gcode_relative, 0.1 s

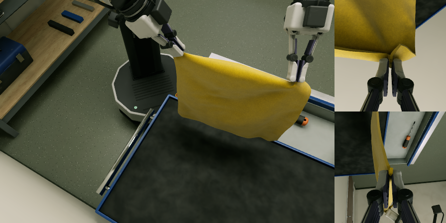R 695 -3 1318, 18 49 -85, -82 55 15, 3. L 846 208 1320, 67 -31 -68, 42 91 -1, 3. Camera 1087 -117 1766, -47 9 -88, 28 96 -5

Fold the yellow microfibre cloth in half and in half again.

T1 G91 G1 X-8.7 Y7.9 Z-2.7 A1.1 B-0.1 C2.8 S0.0
T2 G91 G1 X-8.1 Y7.3 Z-2.7 A0.7 B1.8 C0.0 S0.0
